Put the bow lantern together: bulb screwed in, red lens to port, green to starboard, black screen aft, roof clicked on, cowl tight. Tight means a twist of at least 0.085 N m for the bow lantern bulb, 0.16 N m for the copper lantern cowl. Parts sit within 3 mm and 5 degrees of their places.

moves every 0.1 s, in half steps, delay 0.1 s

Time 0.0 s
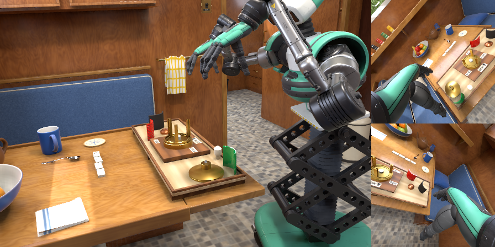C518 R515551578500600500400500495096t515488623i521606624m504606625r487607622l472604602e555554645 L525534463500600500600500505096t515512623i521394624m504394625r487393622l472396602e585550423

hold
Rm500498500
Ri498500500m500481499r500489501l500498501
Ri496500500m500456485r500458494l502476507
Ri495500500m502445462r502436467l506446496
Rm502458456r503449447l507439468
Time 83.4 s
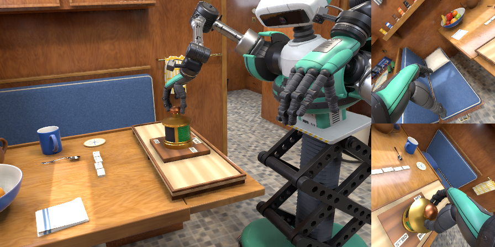C518 R487571508501600500416501554049t515515624i524578626m507578625r490541562l479539556e518496575 L555541387500600500593500536096t515512623i521394624m504394625r487393622l472396602e630558389

R502500500498386502500r500500502l500500502e513548617
R502500500500386500500r500500502
R500500502500386500500
R498500502498388500500r500499501l500500502
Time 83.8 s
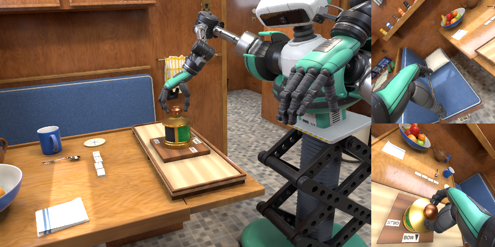C518 R487571508501600501401501486048t515515624i524578626m507579625r490541564l478539558e520503592 L555541387500600500593500536096t515512623i521394624m504394625r487393622l472396602e630558389

R500500502498392500500r500499501
R498498500498398500500r500499501
R498498500498404498500
R498500500498408498500l501500500
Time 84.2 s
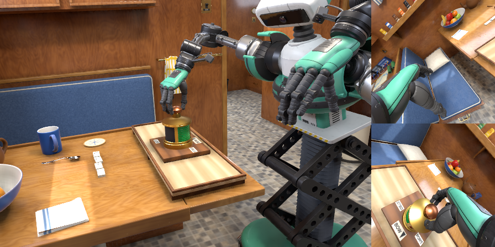C518 R487571509499600502444501417048t515515624i524578626m507579625r490540566l478539559e525517609 L555541387500600500593500536096t515512623i521394624m504394625r487393622l472396602e630558389

R498500500498408498500
R498500500498406498500
R500500500500400498500
R502500498500392496500e456508444
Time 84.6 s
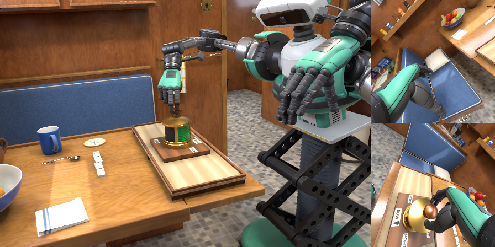C518 R487571509498600501498501400048t515515624i524578626m507579625r490540566l479539559e523520608 L555541387500600500593500536096t515512623i521394624m504394625r487393622l472396602e630558389

R502500498500386496500
R502498498500384498500e448502413
R502500500500384498500
R500500502500384498500e459502402
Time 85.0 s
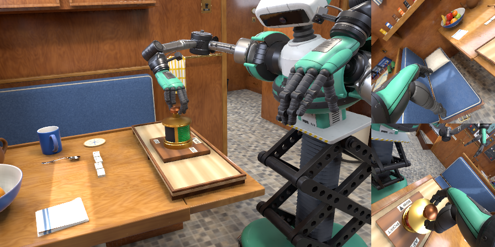C518 R487571509498600500570501429048t515515624i524578626m507579625r490540566l479539559e514522595 L555541387500600500593500536096t515512623i521394624m504394625r487393622l472396602e630558389

R500500502502386498500
R502498500502386500500t500501500i500499500e475494402
R502500500502396500500t500505500i500494500m500495500
R500498500504414500500
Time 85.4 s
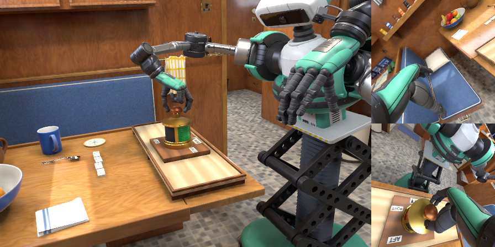C518 R487571509499600498600501501048t515515624i524578626m507578625r490540566l479539559e507522576 L555541387500600500593500536096t515512623i521394624m504394625r487393622l472396602e630558389

R500498500504444500500t500505500i500494500m500495500
R502498500502474500500t500499500i500494500m500495500
Ri500499500m500495500
Rm500495500
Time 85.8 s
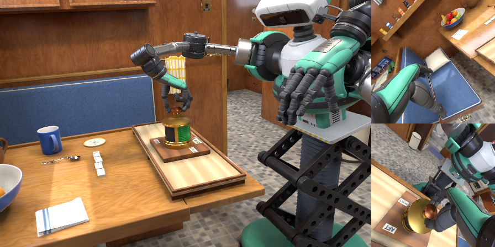C518 R487571508500600499594500534039t516517625i524572626m507572625r490540566l479539559e506522567 L555541387500600500593500536096t515512623i521394624m504394625r487393622l472396602e630558389

R500500500502500500500t500505499i500497499m500500499
R498500500502518500500t500510499i499494499m500499499r500500498l500500498e500494504
R500500500500544500500t500509499r500500497
R500500500500576500500m500497499l500500497
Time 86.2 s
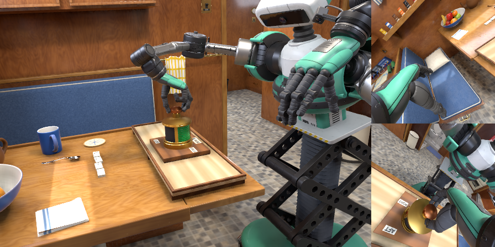C518 R487571508500600500598500521038t515519624i524571626m507572625r490540564l479539558e506522569 L555541387500600500593500536096t515512623i521394624m504394625r487393622l472396602e630558389

R500500500500602500500t501508499i499494499m500496499r500500497e514500575
R500500500500616500500r500500497l501501498
R500498500498620500500t502510499l501501498
R500500500498620500500t502511499i499493499m499495499r500500497l501501498e542500606
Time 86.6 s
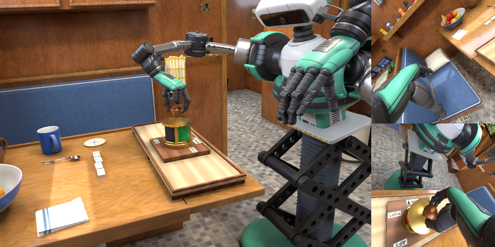C518 R487571508499600501590501457037t514518624i524571626m507571625r490540561l479540556e508522581 L555541387500600500593500536096t515512623i521394624m504394625r487393622l472396602e630558389

R500498502498620500500t503512498l500500498
R500498502500620500500r500501497l500500498e552492591
R500500502498618500500i499493498l500500498
R500500502498610502500i499492498l500501498e549486559
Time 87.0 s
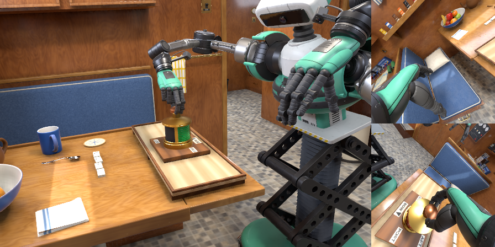C518 R487571508500600501528501404037t515519624i524571626m506571625r490540558l479540553e517522600 L555541387500600500593500536096t515512623i521394624m504394625r487393622l472396602e630558389

R500500502498600502500
R502500502500594502500r499501499
R502500502500592500500
R502500502500592500500
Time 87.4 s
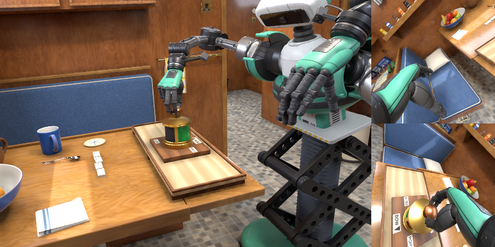C518 R487571508500600500452501412037t515520624i524571626m506572625r490542557l478541551e526518609 L555541387500600500593500536096t515512623i521394624m504394625r487393622l472396602e630558389

R502500502502596502500m500494498r500501499e484494480
R502500502502604502500
R502500500502612502500
R502500500502618502500e456450408
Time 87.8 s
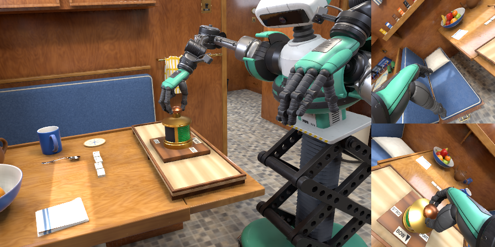C518 R487571508501600500410501457037t515520624i524571626m506572625r490542556l478541551e523517606 L555541387500600500593500536096t515512623i521394624m504394625r487393622l472396602e630558389

R502500500502620500500
R502500500502620500500e466452385
R502500502504622500500e473460380
R502500502504622500500e482470383
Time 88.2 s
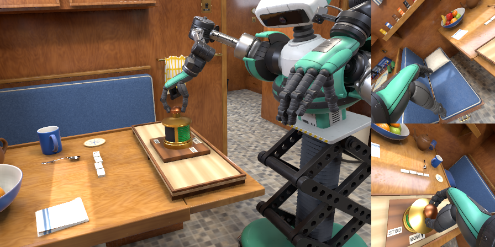C518 R487571508501600498408502538036t515520624i524571626m506572625r490542556l478541551e515508587 L555541387500600500593500536096t515512623i521394624m504394625r487393622l472396602e630558389

R502500500504618500500e493470396
R502500500504606500500e506464409
R502500500502590500500t501507499i499495499m500496499e510470428
R502500500502568500500t500502500i500499500m500499500
